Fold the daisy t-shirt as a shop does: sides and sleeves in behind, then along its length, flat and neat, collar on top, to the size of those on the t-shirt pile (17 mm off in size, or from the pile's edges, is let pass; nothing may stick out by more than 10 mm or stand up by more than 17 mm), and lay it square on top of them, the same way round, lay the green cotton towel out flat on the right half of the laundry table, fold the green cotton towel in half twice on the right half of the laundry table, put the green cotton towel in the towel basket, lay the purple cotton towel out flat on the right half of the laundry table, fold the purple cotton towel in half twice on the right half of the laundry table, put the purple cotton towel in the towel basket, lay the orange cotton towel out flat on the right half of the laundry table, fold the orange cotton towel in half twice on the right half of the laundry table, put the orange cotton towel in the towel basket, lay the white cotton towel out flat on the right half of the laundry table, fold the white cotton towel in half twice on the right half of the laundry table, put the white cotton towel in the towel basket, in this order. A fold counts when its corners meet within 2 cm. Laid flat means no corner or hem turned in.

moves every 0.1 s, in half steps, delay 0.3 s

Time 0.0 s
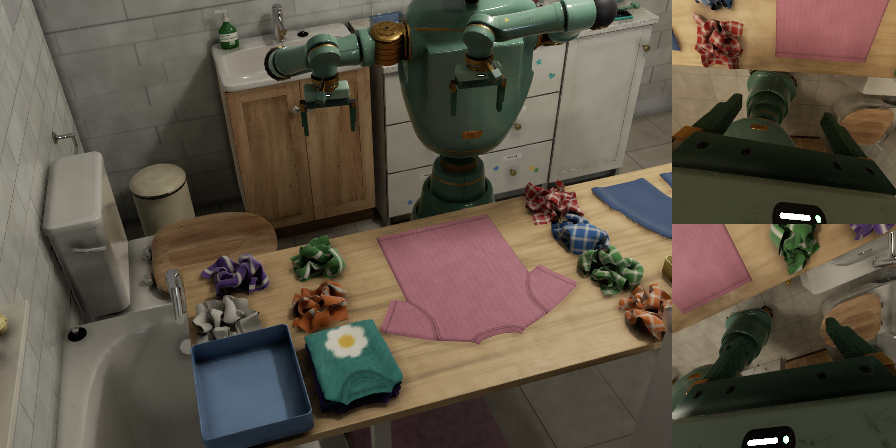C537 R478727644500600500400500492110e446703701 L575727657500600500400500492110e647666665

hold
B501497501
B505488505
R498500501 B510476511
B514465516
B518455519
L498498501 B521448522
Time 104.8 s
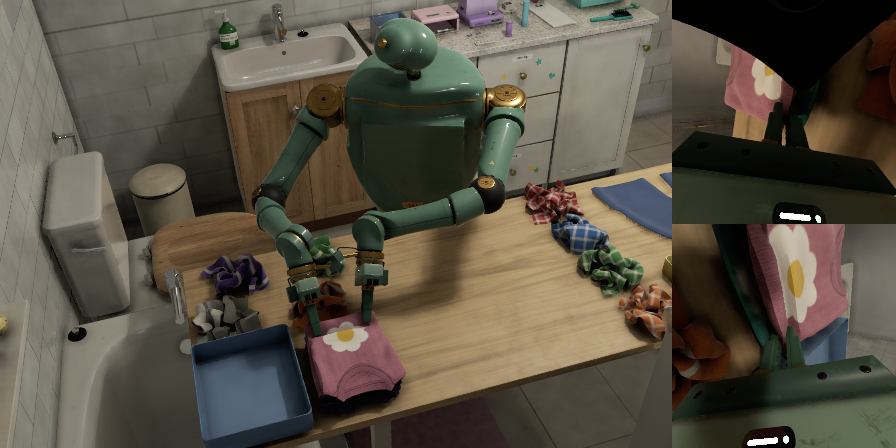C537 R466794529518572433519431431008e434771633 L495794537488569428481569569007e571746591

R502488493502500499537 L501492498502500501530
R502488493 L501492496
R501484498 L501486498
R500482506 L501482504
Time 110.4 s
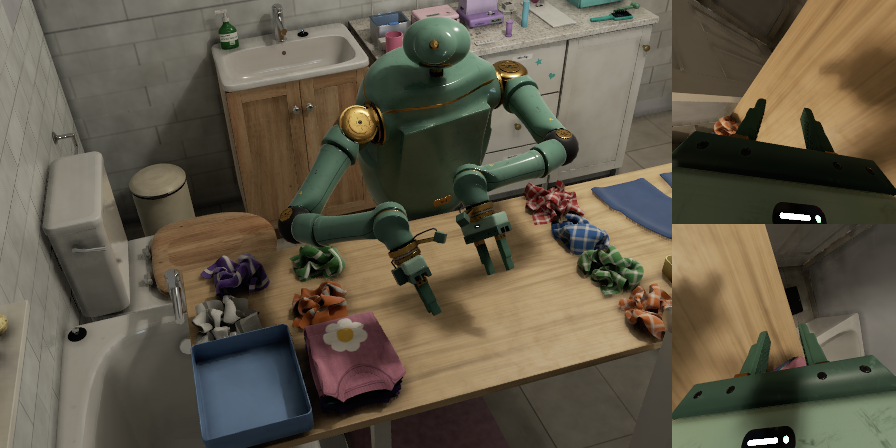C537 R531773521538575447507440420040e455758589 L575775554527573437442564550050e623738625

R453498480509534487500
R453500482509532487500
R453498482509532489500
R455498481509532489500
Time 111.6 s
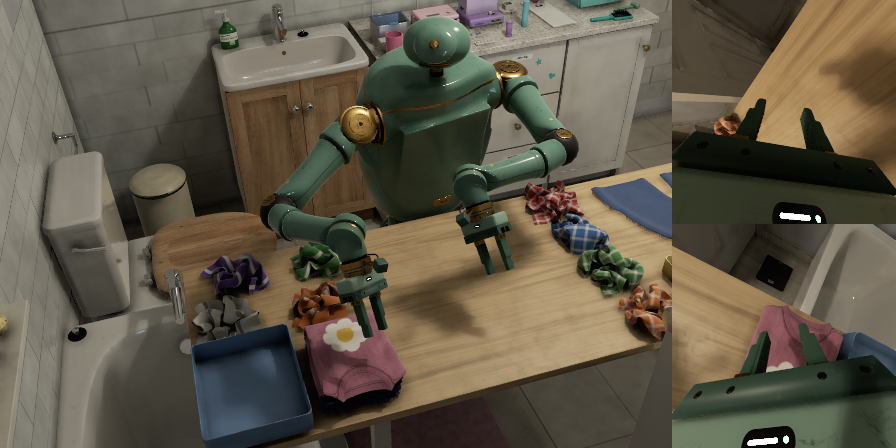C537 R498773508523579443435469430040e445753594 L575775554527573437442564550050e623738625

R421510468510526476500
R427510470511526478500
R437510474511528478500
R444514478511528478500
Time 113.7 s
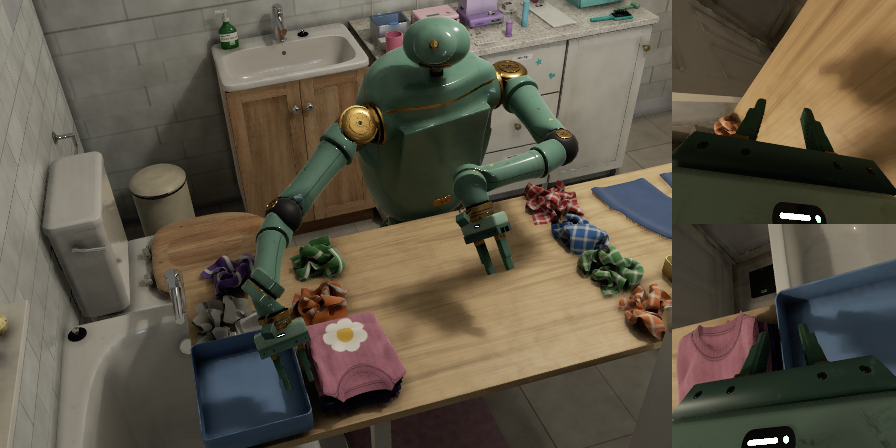C537 R458790490529579446406514470040e448753592 L575775554527573437442564550050e623738625

R501520496
R501518498
R504512499
R504506501
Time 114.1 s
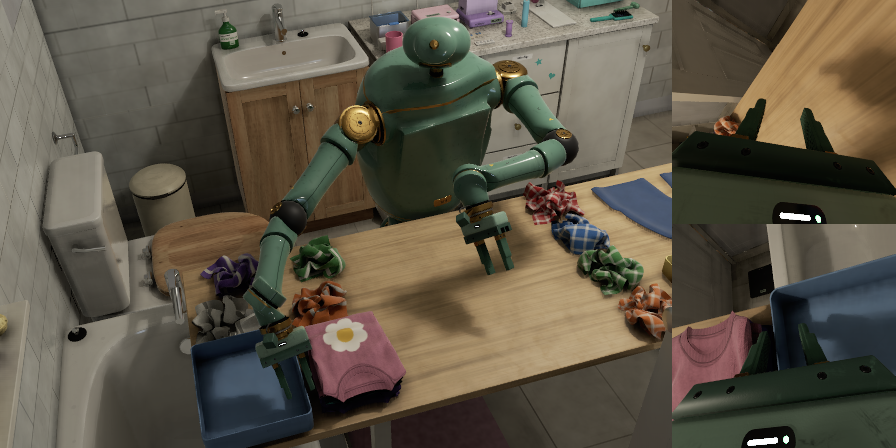C537 R458795488529579446406514470040e451755590 L575775554527573437442564550050e623738625

R505500503
R507498504
R507496504
R507496504499502498500
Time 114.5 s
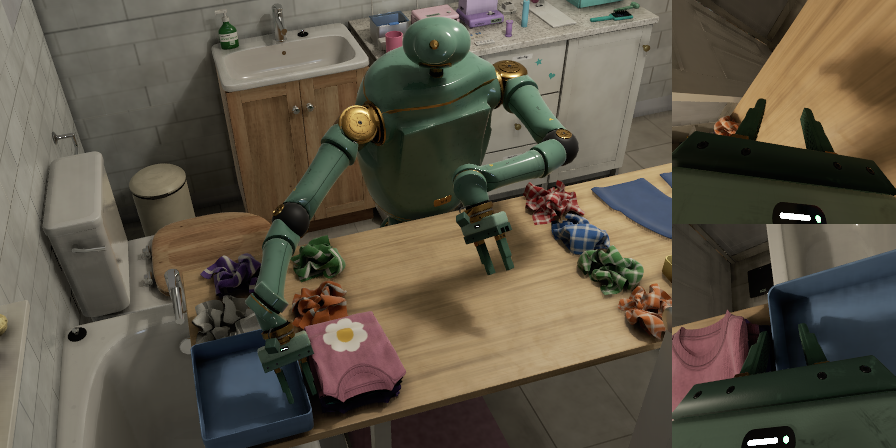C537 R459798488529579446406514470040e452756590 L575775554527573437442564550050e623738625

R507494502
R507496502500500500500
R509496502
R507496502
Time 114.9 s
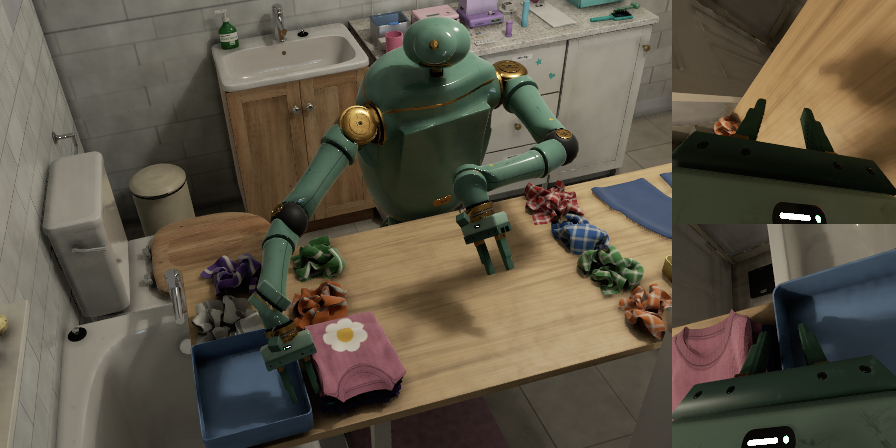C537 R460797489529579445405515471040e451756591 L575775554527573437442564550050e623738625

R505496503
hold
hold
hold
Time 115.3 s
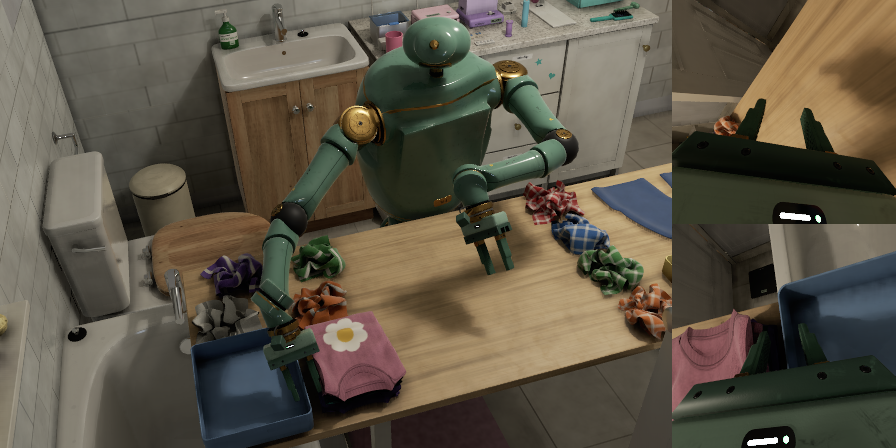C537 R462797489529579446405514471040e451757591 L575775554527573437442564550050e623738625

hold
hold
R502498501
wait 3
R496496501
R494496500
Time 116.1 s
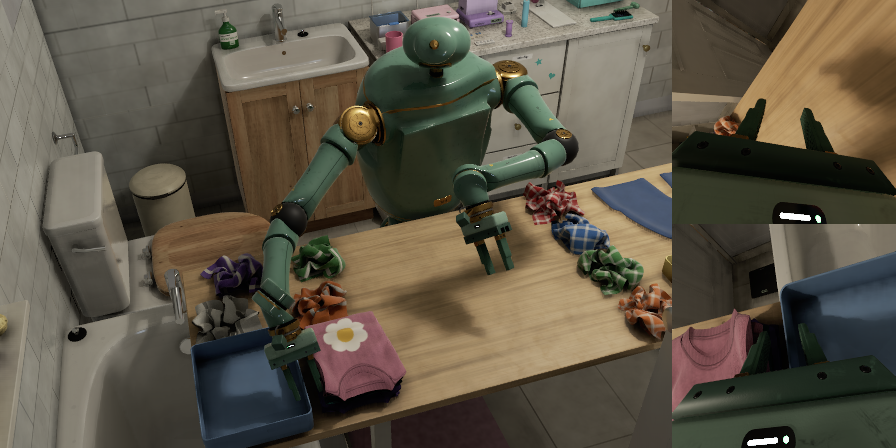C537 R462797489529579446405515471040e451757591 L575775554527573437442564550050e623738625

R487494499
R485490500
R485480506
R489470511
R490462515
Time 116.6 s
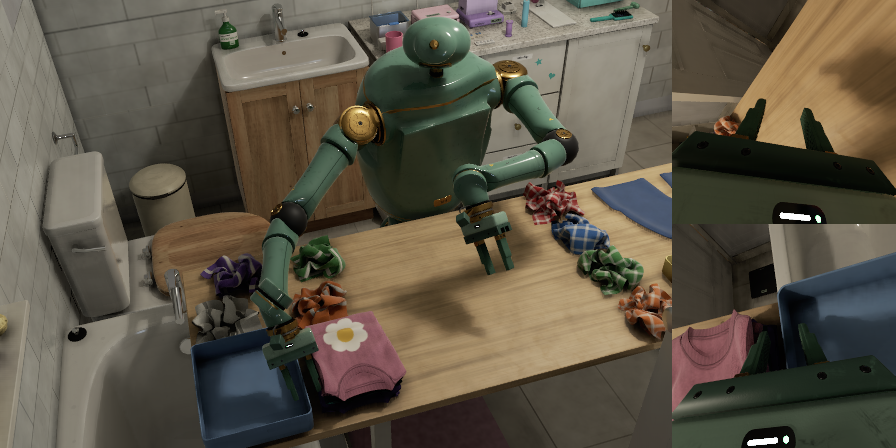C537 R461796489529579446406515471040e451756591 L575775554527573437442564550050e623738625

R493460519
R490458524503500503500
R486458533505500505500
R479462545507502509500
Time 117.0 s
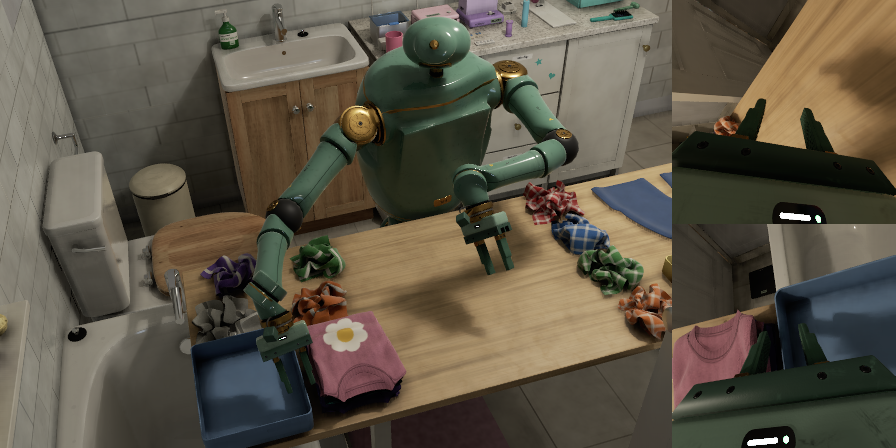C537 R458791490529579446405515471040e448754592 L575775554527573437442564550050e623738625

R475470553507502510500
R477478546507500509500
R486486533505500505500
R495496518
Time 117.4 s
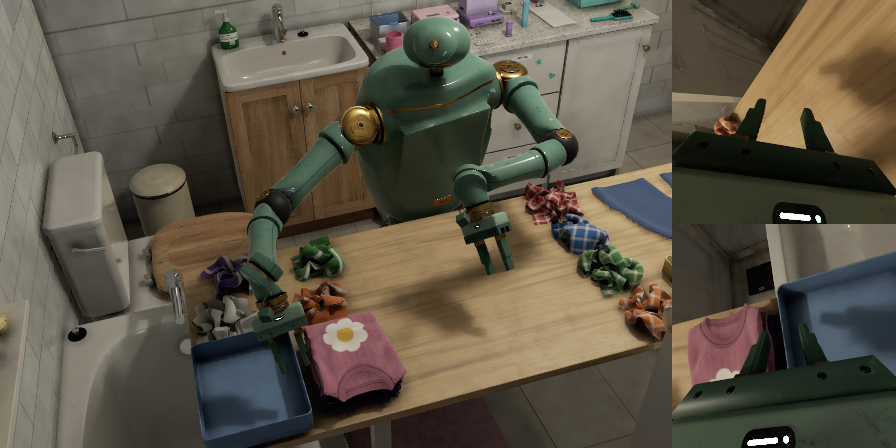C537 R455782497525581448405511472040e440750598 L575775554527573437442564550050e623738625

hold
hold
hold
R520498505502500501500
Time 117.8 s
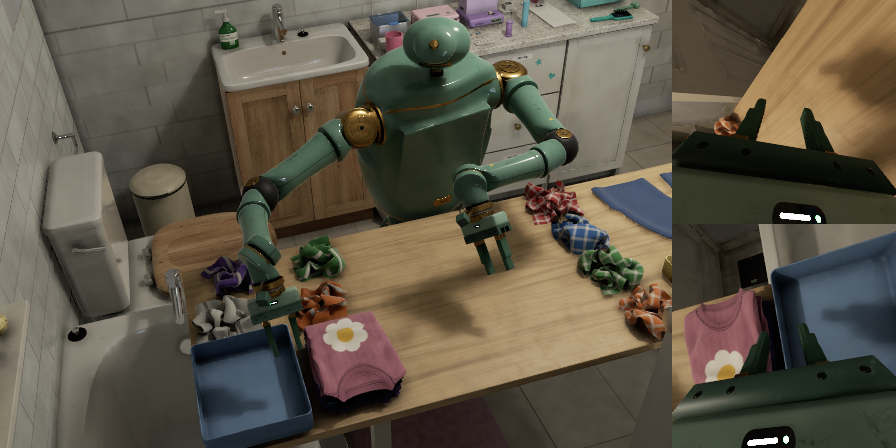C537 R452779504521584450404508473040e434745603 L575775554527573437442564550050e623738625

R542498509
R563498511501500504500
R576498512501500504500
R585496514501500504500
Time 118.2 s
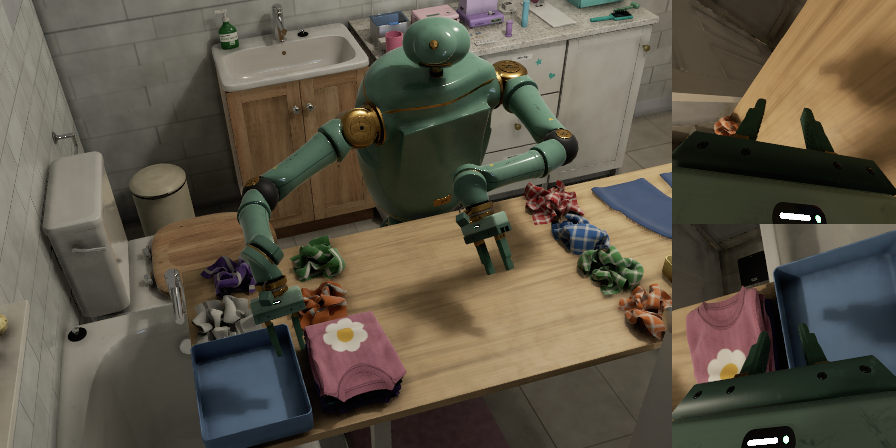C537 R455779505521585451404508473040e434745603 L575775554527573437442564550050e623738625

R587496513501500504500
R588494511503500503500
R592494510503500503500
R590498508503500503500
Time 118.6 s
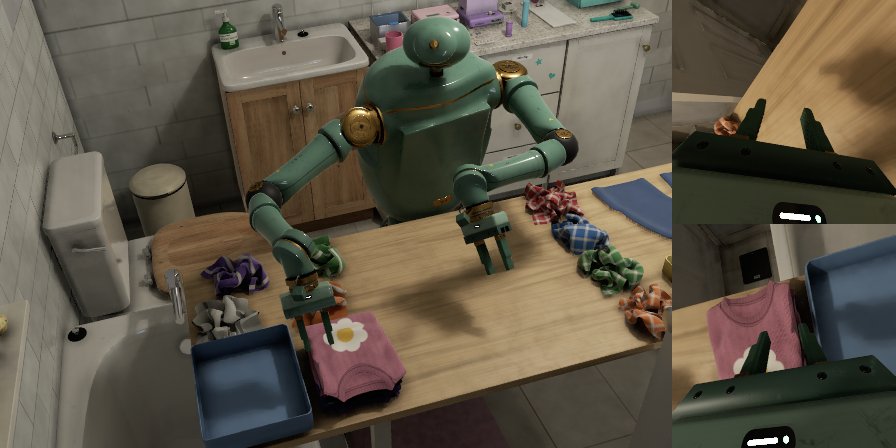C537 R471779507518586452404505474040e436747601 L575775554527573437442564550050e623738625

R589504506503500503500
R589508506
R588508509501500502500
R588512509501500504500
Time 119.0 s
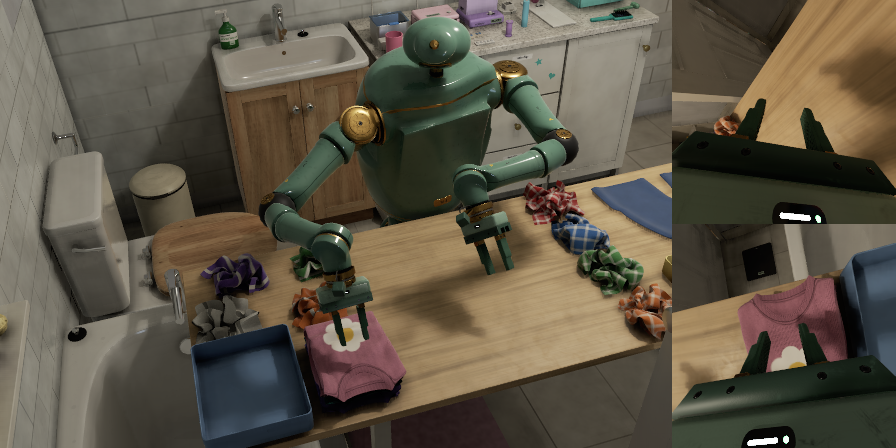C537 R490779509515587454403503474040e444751594 L575775554527573437442564550050e623738625

R585516505503500503500
R581520500503500503500
R573522494503500503500
R547526491
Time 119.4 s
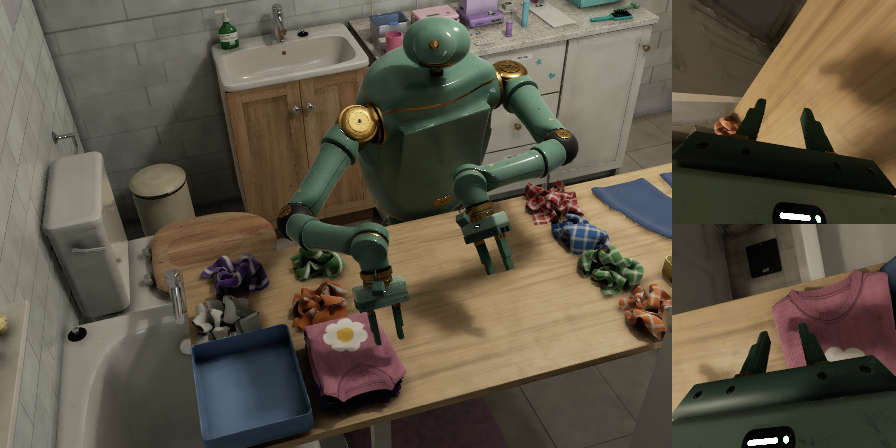C537 R509781510513588455403501474040e455755587 L575775554527573437442564550050e623738625

R522530490
R507536490500500500500
R506534490
R500524494
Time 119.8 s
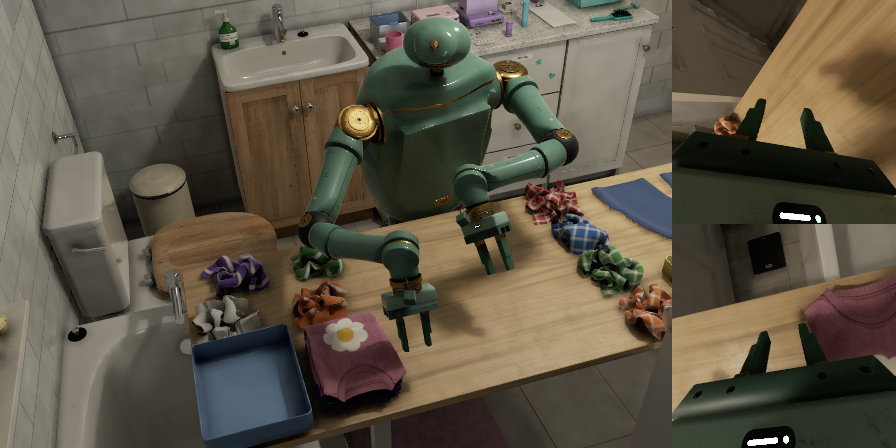C537 R522787508512589457403500474040e468758582 L575775554527573437442564550050e623738625

R493514496
R489506497
R489502497
R487500497
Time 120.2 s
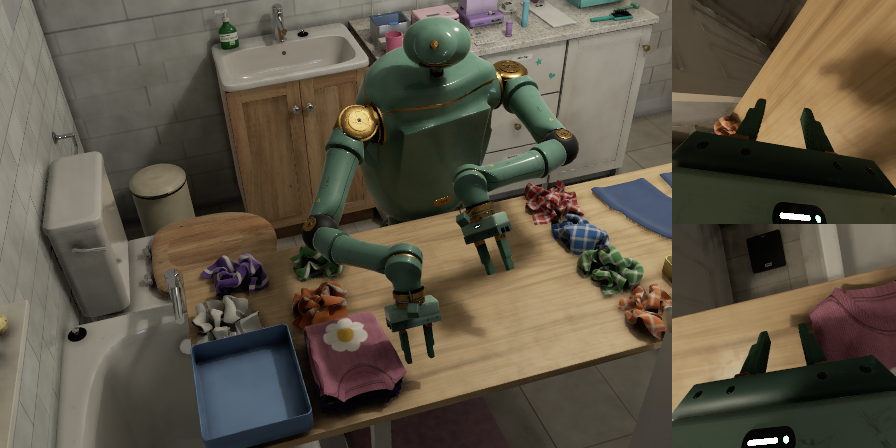C537 R523793506511590457403500474040e470761583 L575775554527573437442564550050e623738625

R487498497
R487498499
R489498499
R491498498
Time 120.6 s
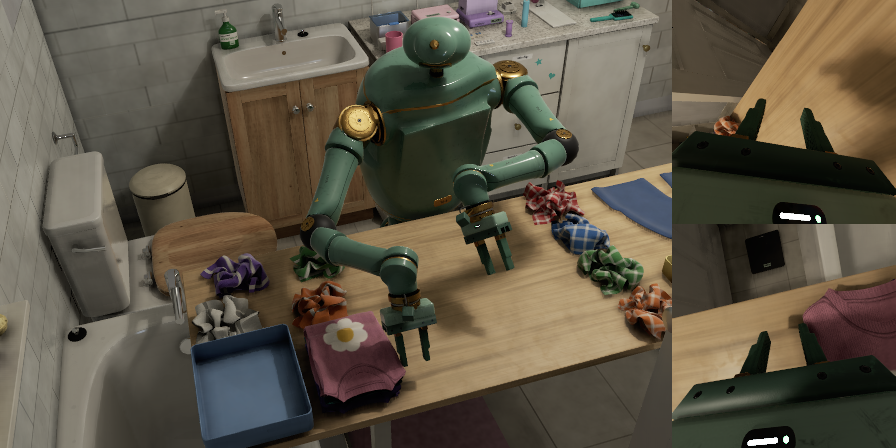C537 R520794505511589457403500475040e469761583 L575775554527573437442564550050e623738625

R492498500
hold
R498498501
hold
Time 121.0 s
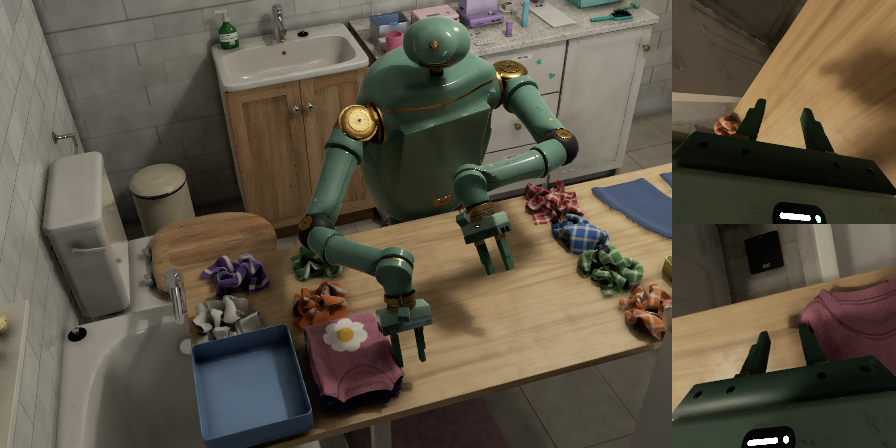C537 R518794505512589457403500474040e468761583 L575775554527573437442564550050e623738625

hold
R504498501
R507496504
R508490508
R510482512
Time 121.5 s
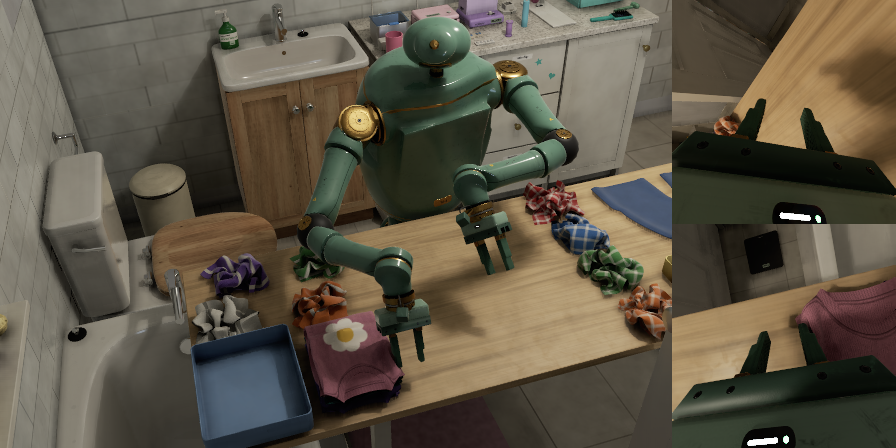C537 R517794505512589457403500474040e467761584 L575775554527573437442564550050e623738625

R507470517
R503458524
R498452530
R493452535
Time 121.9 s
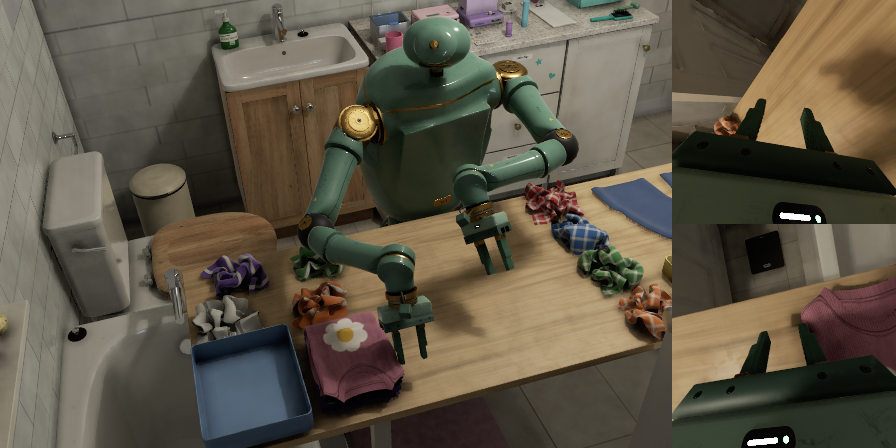C537 R519792506512589457403500474040e467760583 L575775554527573437442564550050e623738625

R480454547502500501500
R463456560504500501500
R452462565504500501500
R451468563504500501500
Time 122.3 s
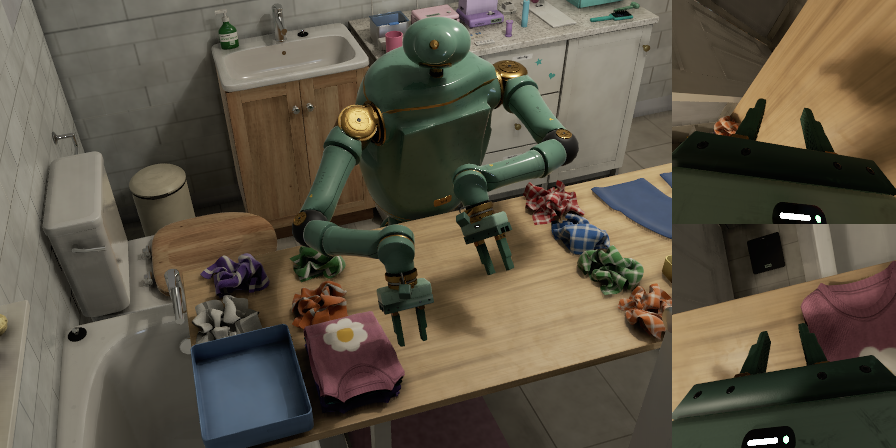C537 R519783512511589456403500475040e464757584 L575775554527573437442564550050e623738625

R462476550
R472484535504500501500
R483492519
hold
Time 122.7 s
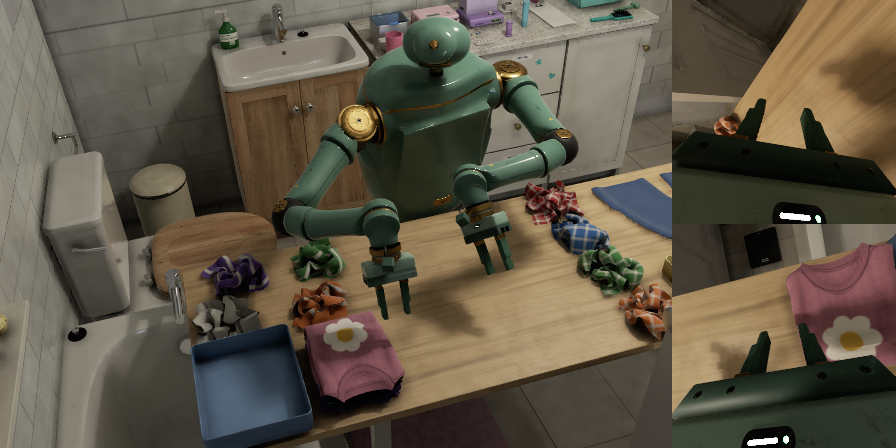C537 R510774525511590458403500475040e451751589 L575775554527573437442564550050e623738625

hold
hold
R479502493499498498500
R456506485497498497500
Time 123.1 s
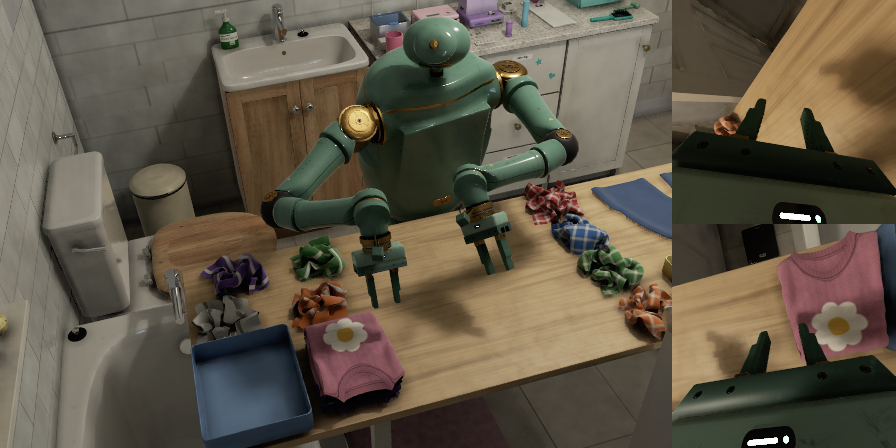C537 R506772529511591459403500475040e446748591 L575775554527573437442564550050e623738625

R433506477496500495500
R420506473496500493500e455484540
R415506472494500493500
R415508472494500493500
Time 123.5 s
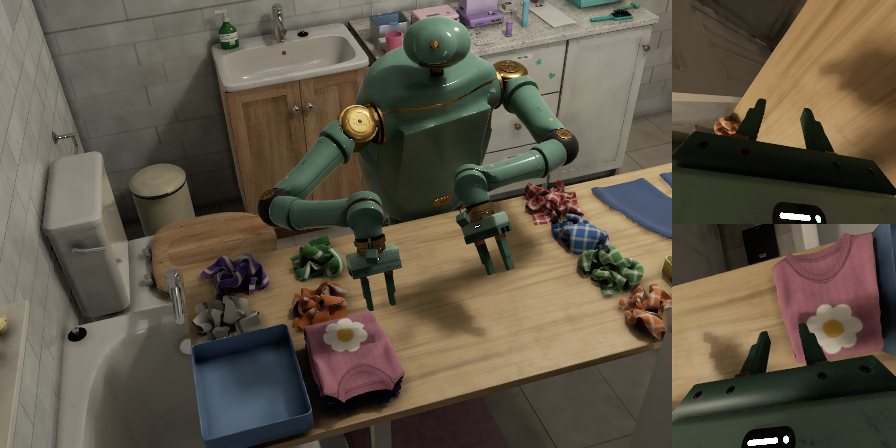C537 R502773528512590459403501474040e443747594 L575775554527573437442564550050e623738625

R417508471494498493500
R417512471493498491500
R415514472493498490500
R418514473491498490500
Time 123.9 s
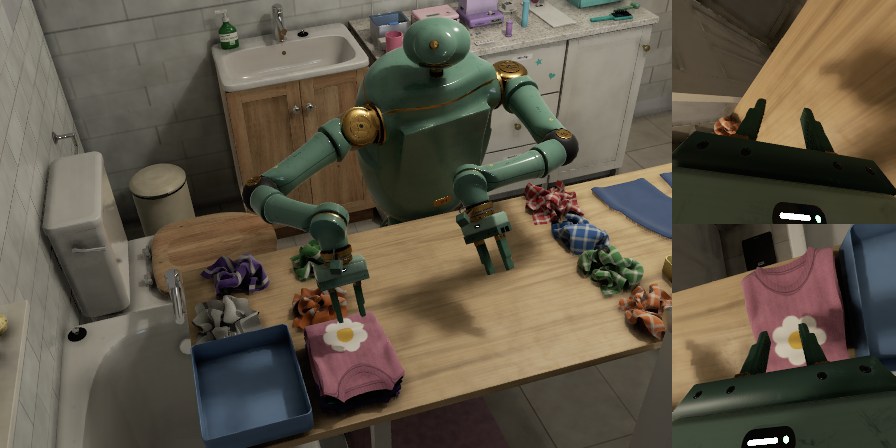C537 R485775522517588456404505474040e434742603 L575775554527573437442564550050e623738625

R428518474491500490500
R438526472491500490500
R453534474492500492500
R464540477495500495500
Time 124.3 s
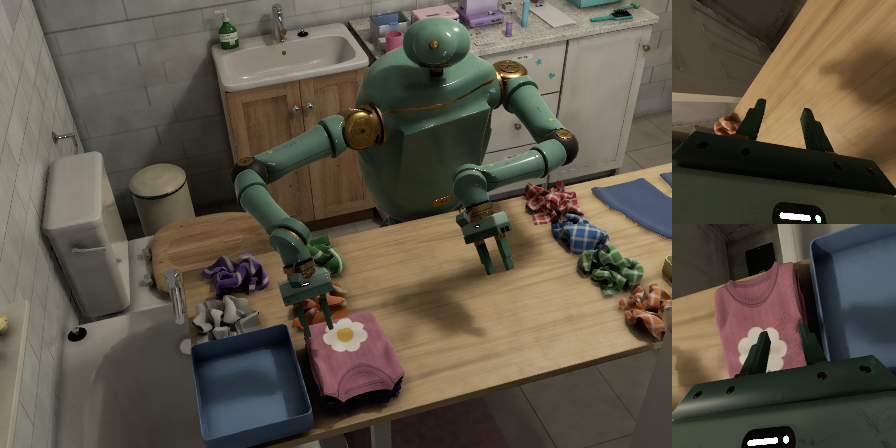C537 R465779515524584451405511471040e427731610 L575775554527573437442564550050e623738625

R478544481495500497500
R487544485
R493538491498500499500
R499530496
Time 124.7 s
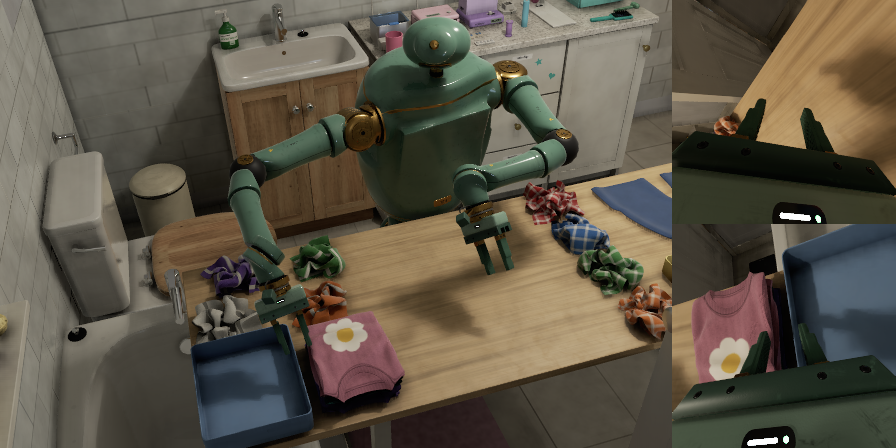C537 R456786510528580448405514471040e428733610 L575775554527573437442564550050e623738625

R501526498
R503524497
R505518496
R509510495501498498500
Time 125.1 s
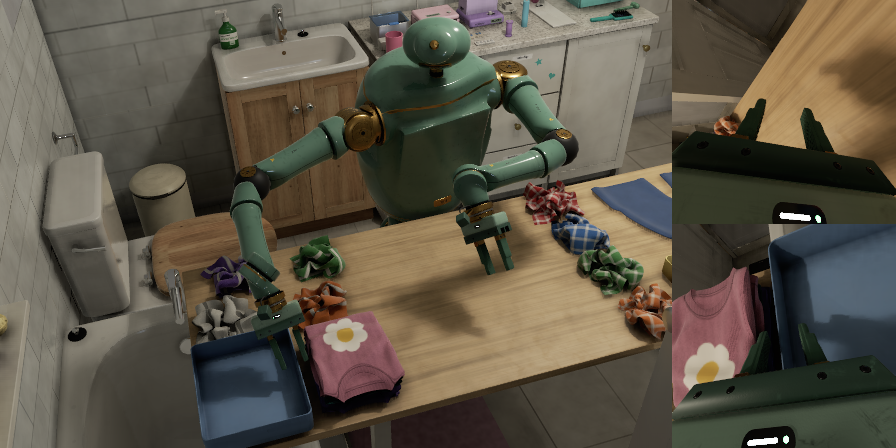C537 R454794508530579446406515470040e429740608 L575775554527573437442564550050e623738625

R512504499501498496500
R513500503501498496500
R513496503501498496500
R515496500501500496500
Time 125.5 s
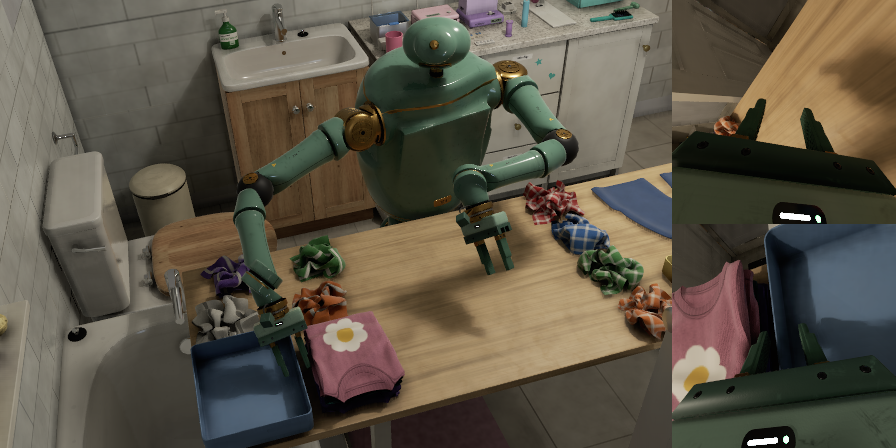C537 R455798507531579447406516470040e431744607 L575775554527573437442564550050e623738625

R512496492501500496500
R513498486501498496500
R511498480
R508500477
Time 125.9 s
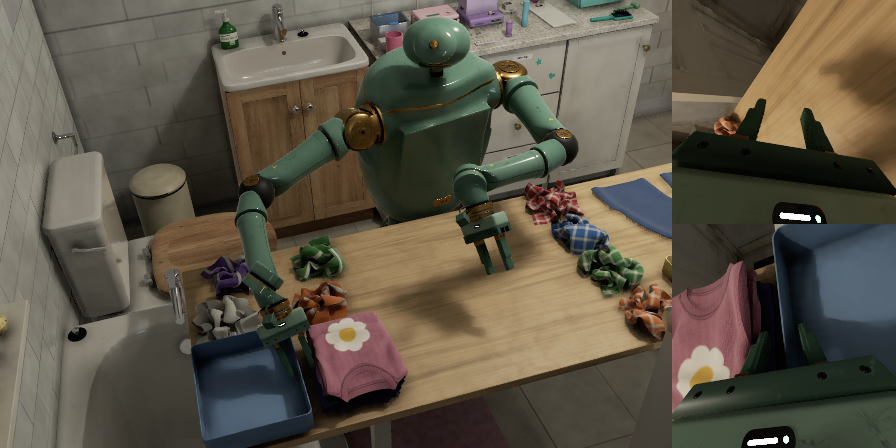C537 R458798507534578448407519469040e431745607 L575775554527573437442564550050e623738625

R508500475
R507498473
R507498473
R509498473
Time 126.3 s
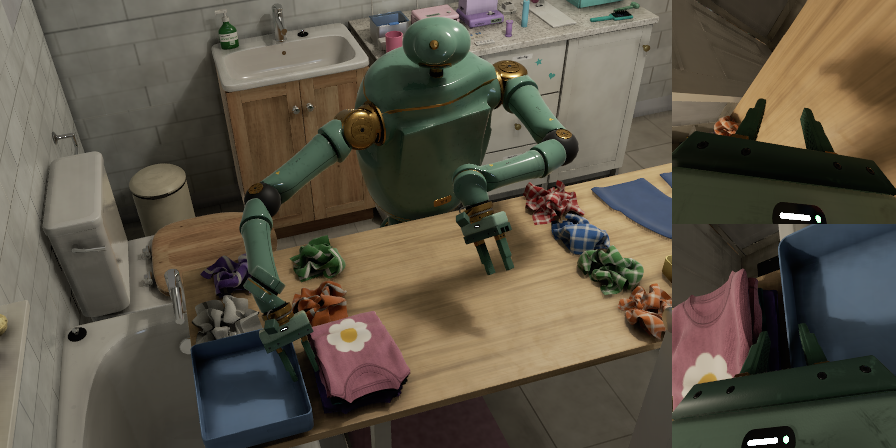C537 R460798503536578448408521468040e435750603 L575775554527573437442564550050e623738625

R509498473
R508498471
R507496473
R506496476
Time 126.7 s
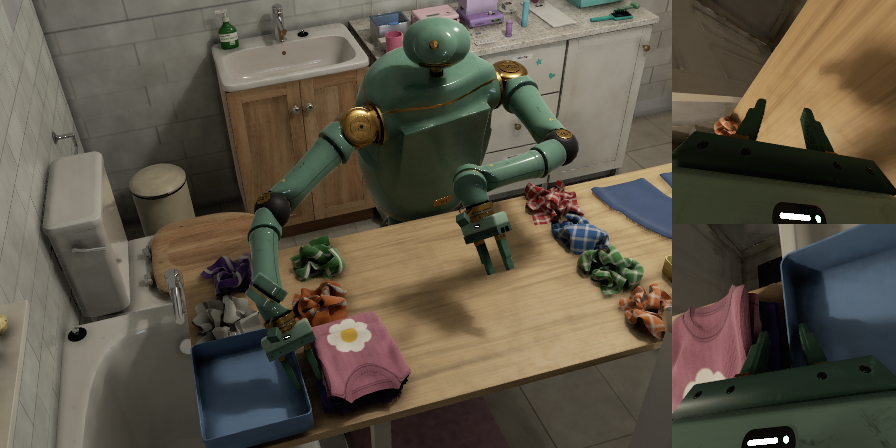C537 R462798497536578448408521468040e442753598 L575775554527573437442564550050e623738625

R506496476
R508498475
R504496476499502502500
R497496482498502507500
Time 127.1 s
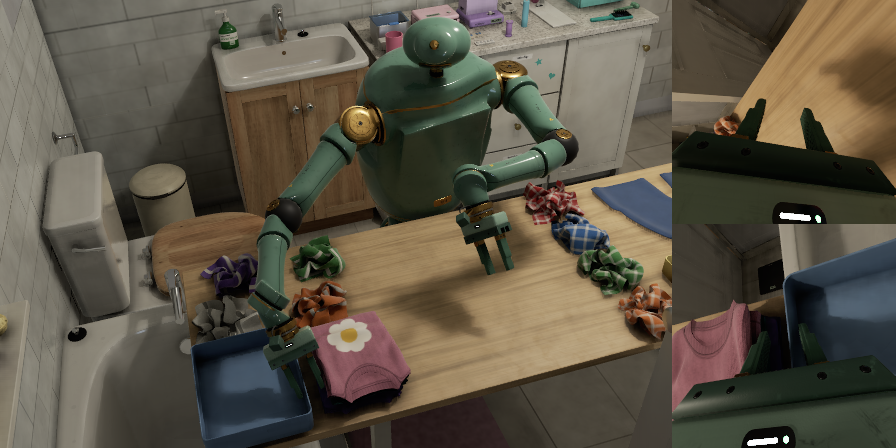C537 R463797491536578448408522468040e449754591 L575775554527573437442564550050e623738625

R487494491498502507500
R483492499498504507500
R481482505
R482472511499502504500
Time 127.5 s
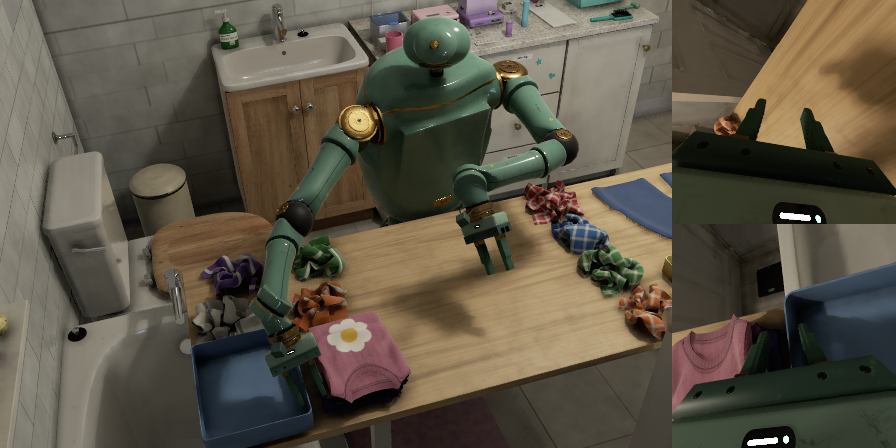C537 R464797486534578448407519469040e455753586 L575775554527573437442564550050e623738625

R483460521
R486454531501500502500
R484450546505500505500
R479450560508500508500
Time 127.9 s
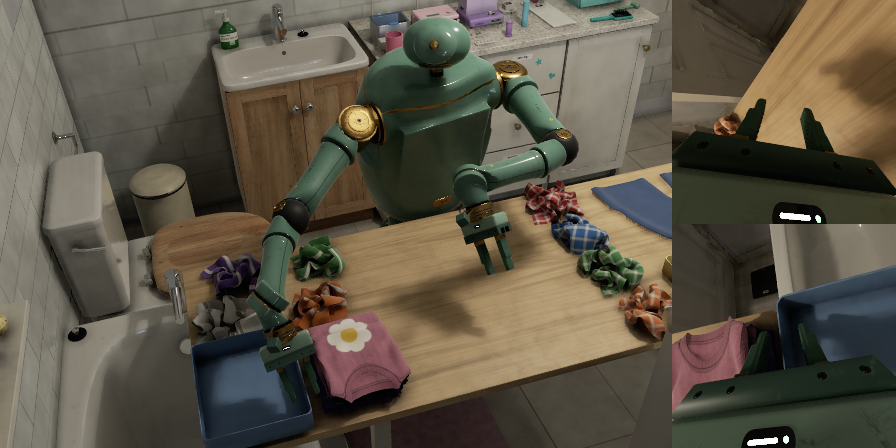C537 R460794486530579446406516470040e452751588 L575775554527573437442564550050e623738625

R475456573511500509500
R473462580511500509500
R480472568510500507500
R487480551507500504500
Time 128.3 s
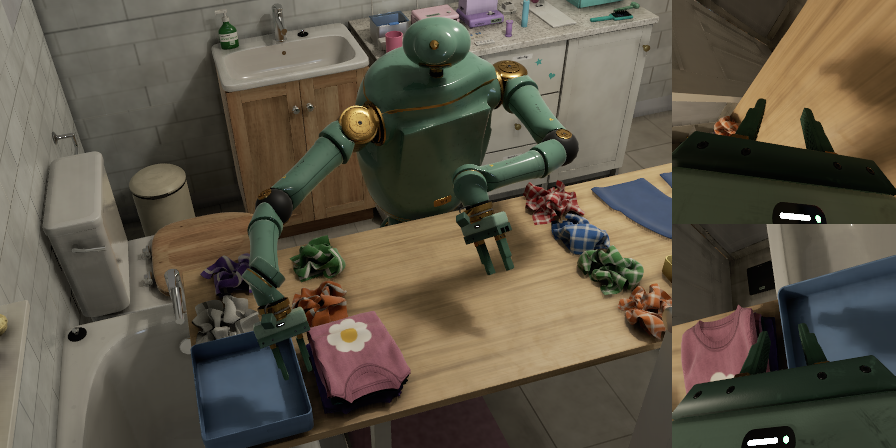C537 R456784495526582448405512471040e441747596 L575775554527573437442564550050e623738625

R495492526
hold
R501500502502500499500
R501498502
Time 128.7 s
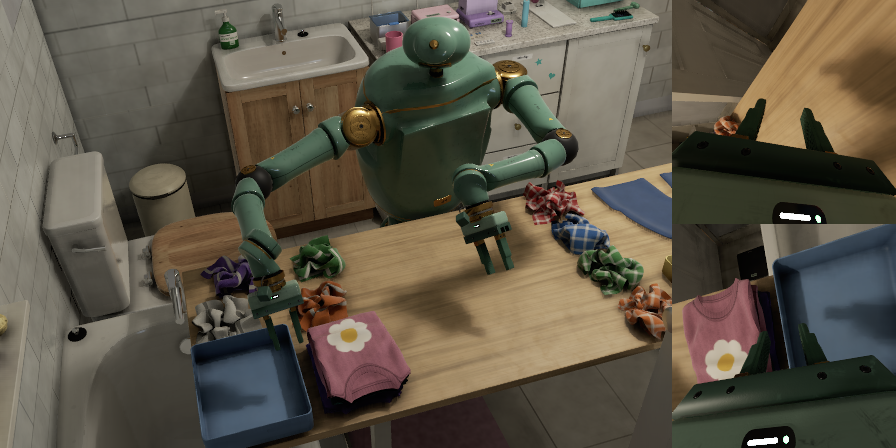C537 R452778509521586453404508473040e430736606 L575775554527573437442564550050e623738625

hold
hold
hold
R498498501
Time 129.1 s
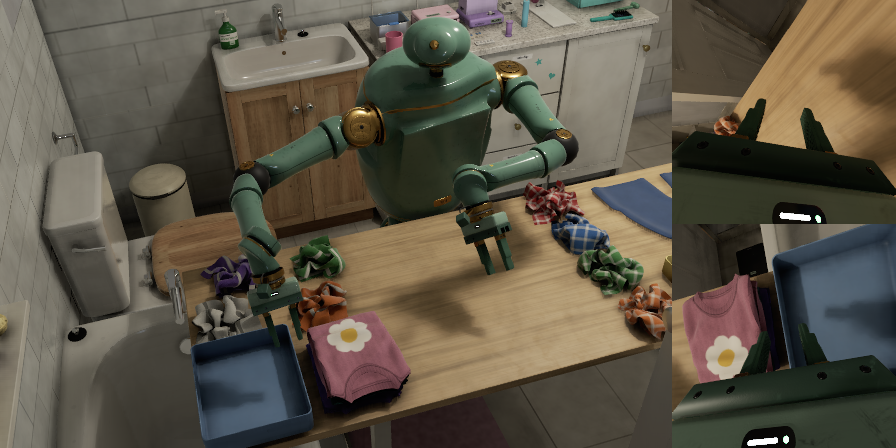C537 R452778510521586454404509473040e430735607 L575775554527573437442564550050e623738625

hold
hold
hold
R513496503502494506540
R531494506503486512540
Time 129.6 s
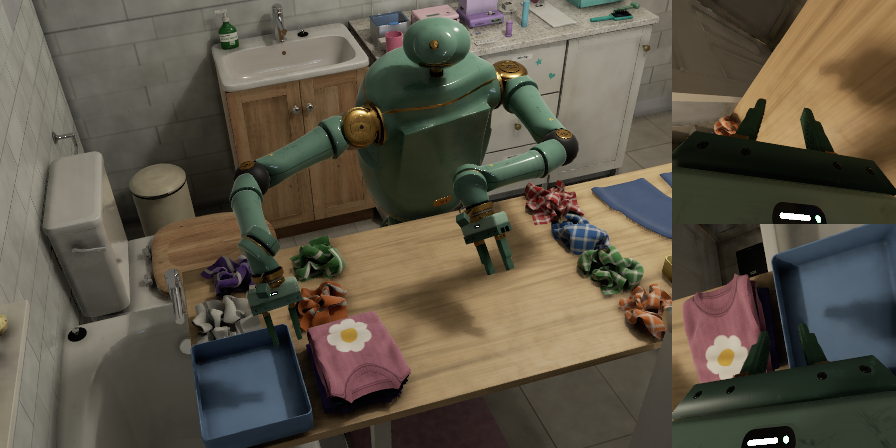C537 R452777510521587454404509473040e430735607 L575775554527573437442564550050e623738625

R548490509503480518540
R557490511504476522531
R561490512506474523500
R561490512506474523500
